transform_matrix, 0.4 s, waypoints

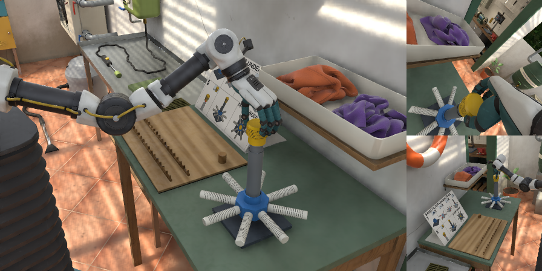R 531 -612 323, 2 2 -100, 26 -97 -1, 50, tips 14 13 124, 21 77 125, 5 79 125, -13 72 121, -28 74 109. Base. Camera -153 -1169 832, 56 64 -53, 75 -67 -1
matrix: 0.966 0.257 0.021 0.531 0.256 -0.966 0.015 -0.612 0.024 -0.009 -1.000 0.323; gripper: 0.050; thumb: 0.014 0.013 0.124; index: 0.021 0.077 0.125; middle: 0.005 0.079 0.125; ring: -0.013 0.072 0.121; little: -0.028 0.074 0.109
base: 0.000 0.000 0.000

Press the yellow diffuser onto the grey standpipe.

matrix: 0.966 0.256 0.021 0.531 0.256 -0.967 0.014 -0.613 0.024 -0.009 -1.000 0.316; gripper: 0.035; thumb: 0.016 0.036 0.120; index: 0.020 0.064 0.122; middle: 0.005 0.071 0.124; ring: -0.013 0.070 0.121
